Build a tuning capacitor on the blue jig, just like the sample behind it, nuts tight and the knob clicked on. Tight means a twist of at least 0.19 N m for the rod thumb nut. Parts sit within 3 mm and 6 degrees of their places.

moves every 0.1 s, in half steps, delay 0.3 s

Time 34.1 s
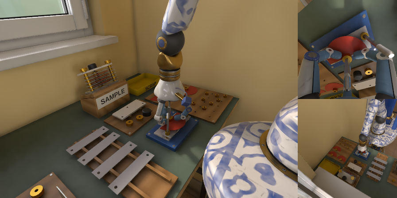C529 R513583364500600500401500511032t500476632i521512632m479512632e542449337

R493410488500504500500t500492500i506504500m493504500
R485424474500508500500
R471452452497518499500
R455476429497528499500
R441492409499534498500
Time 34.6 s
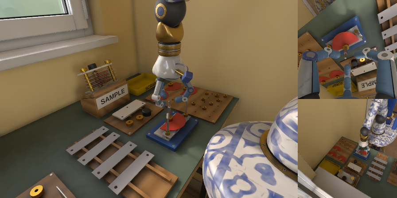C529 R511561360499600501401499516046t500469632i526515632m473516632e554441323

R433498395500538500500
R433510391498540501500
R436524396498538501500
R446550413498532501500
R457572432498524501500
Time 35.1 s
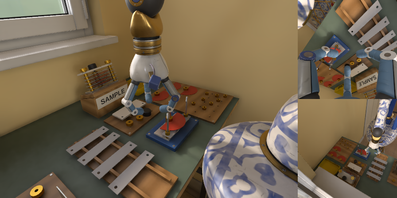C529 R496560336500600501411500545048t500468632i527516632m472516632e550441317

R475578459498514501500
R488572479499508503500
R496554493
R500536500
hold
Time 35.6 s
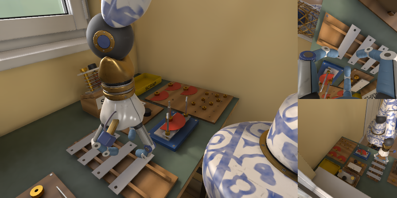C529 R486579321501600501421500562048t500468632i527516632m472516632e532448316

R503504501
hold
hold
R500512500
R501524497500498500500
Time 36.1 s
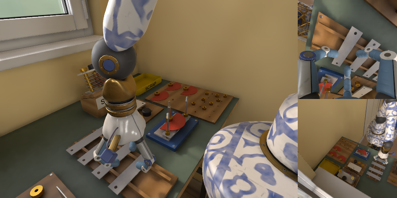C529 R486582321500600500421500562048t500468632i527516632m472516632e528450317

R501528497
R502526499
R502520499
R500510500t500503500i498499500m503498500
R500504500t500505500i496497500m504497500
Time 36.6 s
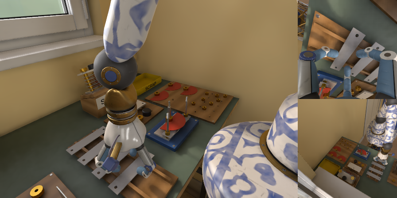C529 R486589320500600500421500561048t500468632i527516632m472516632e524453317

Rm504498501
Ri497498501m503498501
Ri500500501m500500501
Rt500503499i498499499m502499499
hold
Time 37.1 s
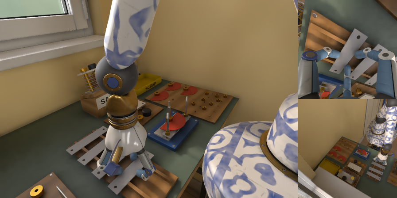C529 R486589320500600500421500561039t500472632i523515632m477514632e523454317

Rt500503499i498498499
R501498502
R501486502
R500468500
R501438502
R505412509
R517402525
R531408542
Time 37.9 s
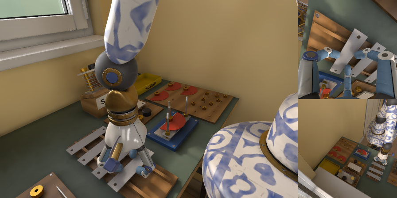C529 R486582321500600501421499561038t500472632i523514632m477514632e529450317

R552430563
R567458581499500498500
R574478594
R576492597
R573498592
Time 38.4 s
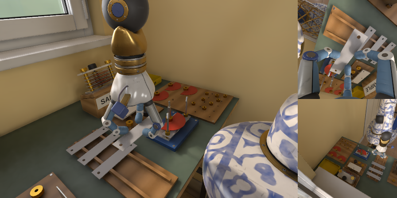C529 R497561334499600500421499561038t500472632i523514632m477514632e551441315

R566502584
R554512566
R539522549
R522524527
R510522510
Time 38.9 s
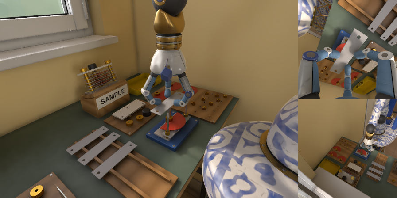C529 R514560355499600499421500561038t500472632i523514632m477514632e557440319

R503512501
R500504500
hold
hold
R501502502
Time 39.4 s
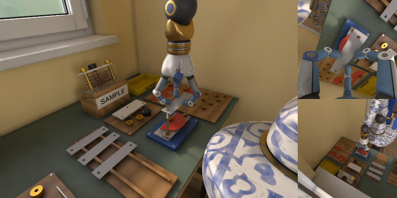C529 R518565360500600500421500561038t500472632i523514632m477514632e555441322

R501508502
R501514502
R500516500
R500510500
hold
hold
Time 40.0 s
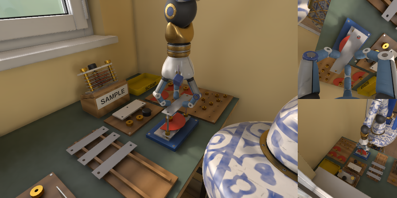C529 R518568360500600500421500561038t500472632i523514632m477514632e553441324

R500516500
R501534502
R499550503
R500564500
R498556501
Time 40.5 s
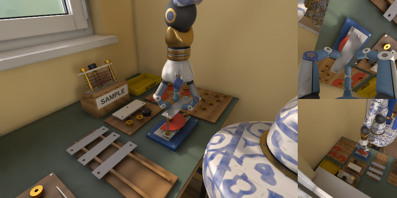C529 R518572360500600500421500561038t500472632i522515631m478515631e551443326

R499532498
R499514498t500501499i501500500m499500500
Rt500498500i504501501m496501501
Rt500496500i506502501m495502501
Rm495502501
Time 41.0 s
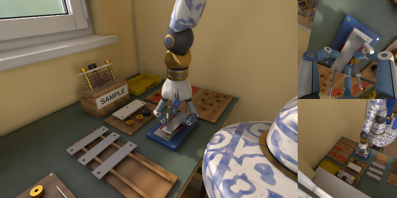C529 R518583360500600500421500561037t500472633i522514631m478514631e543448334

hold
R500498500
R500486500
R500468500
R500440500
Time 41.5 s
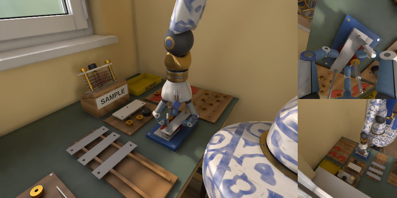C529 R518584360500600500421500561047t500468633i528516632m472516632e543448334

R503418501t500502500i498499500m502498500
R508416507500496500500t500508500i493496500m507496500
R514428520499492498500t500511500i490494500m510494500
R526452545499484498500t500506500i494497500m506497500
R539476568499474498500t500504500i496498500m504498500
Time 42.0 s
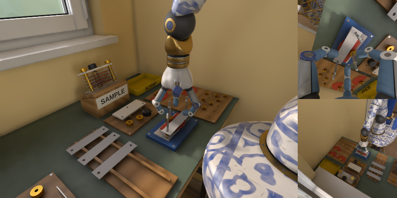C529 R519569360499600501421499561045t500469633i527515632m473515632e554441323

R553494589499464498500t500499499m501500499
R560504602500460500500t500500499i498499499m502499499
R559522600500462500500t500502500i499499500m502499500
R553540589502464499500t500501500i498499499m502499500
R540564570502470499500t500501501i499500501m501499501
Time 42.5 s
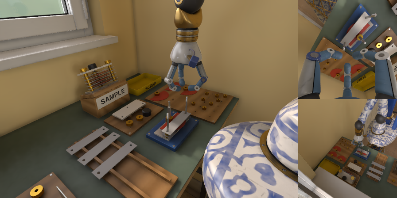C529 R529560377500600499408500540027t500477632i519511632m481511632e558442328

R528580549502480499500t500501500i499499500m501499500
R515578526504490500500t500502499i498498499m502499499
R507570512504496500500t500501500i501500500m499500500
R502550503i501501501m499500501
R500528500i501501501
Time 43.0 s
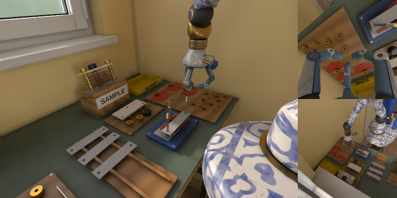C529 R540576396500600499401500514023t500479632i517510632m483510632e555451348

R501512497500500500500
hold
hold
R500514500
R501526502
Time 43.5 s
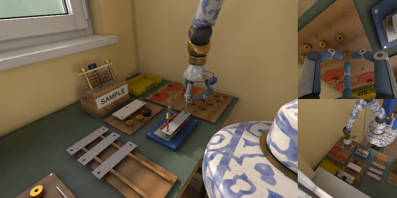C529 R541585397500600500401500513024t500480633i517510633m482510633e553455354

R501528502
R500522500t500503500i497499500m503499500
R500514500t500505500i496497500m505498500
R499508503t500505500i496497500m505497500
Rt500504500i496497500m505497500
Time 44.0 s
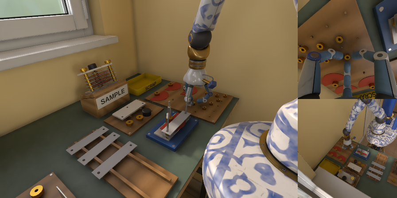C529 R541591397500600500401500513023t500481633i517510633m483509633e552458357

Rt500504500i495498500m505497500
Rt500499500i499500500m502499500
R501500497t500502498i496498497m504498497
R501490497t500505496i492496494m508496494
R500472500t500508495i489494492m510494492
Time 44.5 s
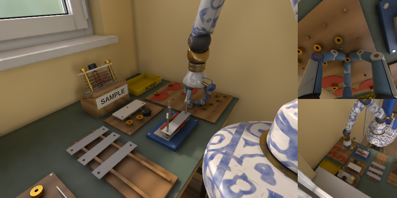C529 R541591398500600500401500513012t500485633i513507633m488507633e552458358

R500442500
R498416497
R490402483t500506496i491495493
R480402465i491494493
R469418442
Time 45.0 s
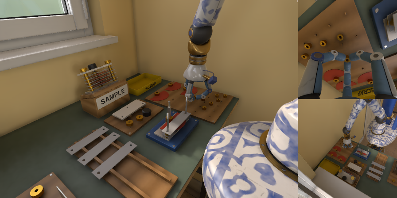C529 R541577397500600500401500513009t500487632i511507632m489506632e555452350

R457440421
R446466409
R441486400
R441498396
R441502396
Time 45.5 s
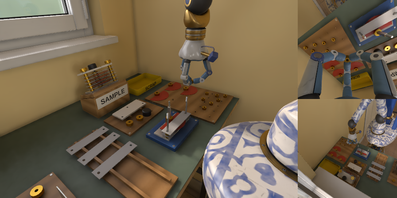C529 R529560378500600501401500513009t500486632i511506632m489506632e559441328

R442502402
R447504415
R458512434
R472522454
R484524477
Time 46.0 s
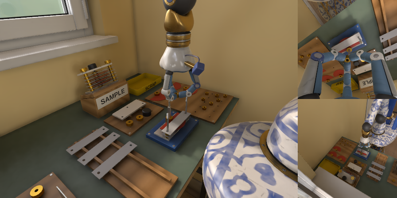C529 R515560354500600501401500513009t500486632i511506632m489506632e558439318

R493520492
hold
hold
R502500499
hold
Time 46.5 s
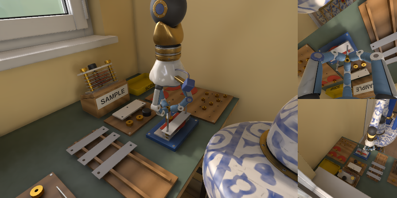C529 R511565348500600500401500513009t500486632i511506632m489506632e554440320

hold
R500502500
R500506500
R500510500
R500516500
R498530501
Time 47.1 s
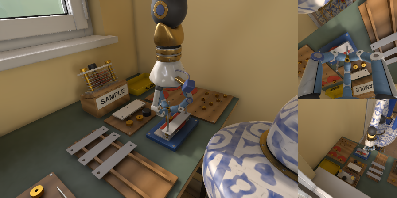C529 R511566348500600500401500513009t500486632i511506632m489506632e554441320

R498544501
R498556501i492493493m509496493
R498558501
R498544501
R500528500t500505497i493495495m507497496
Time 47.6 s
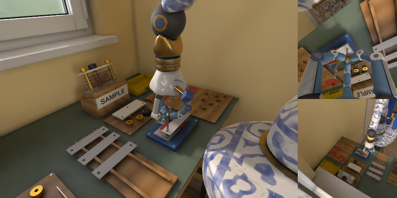C529 R511576348500600500401500513009t500486632i512506632m490506632e546444326

R500512500t500502499i497499499m502499499
Rt500499500i500501500m499500500
Rt500499500i501501500m499501500
Rt500498500i501501500m498501500
Rt500498500i502501500m498501500
